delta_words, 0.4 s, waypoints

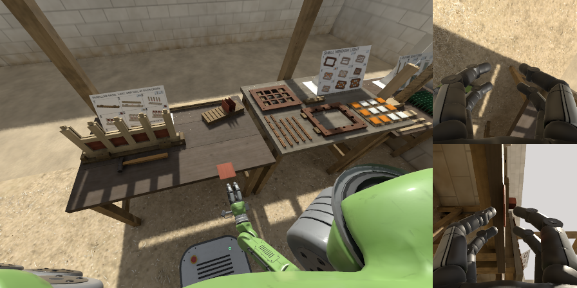R 82 793 316, -23 0 97, -1 -100 0, 26, tips 18 -21 146, 18 21 146, -18 21 146, -18 -21 146. L -821 633 -27, -15 99 1, -56 -9 82, 42, tips 18 29 146, 18 -30 147, -18 -29 147, -18 29 147. Base. Head -14 53. Camera 1536, 0 79 61, 100 0 0

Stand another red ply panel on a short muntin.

R left 14 down 1 away 58 open 1t500501500i500500500m500500500r500500500 L right 0 open 1t500500500i500500500m500499500r500500500 B500500500
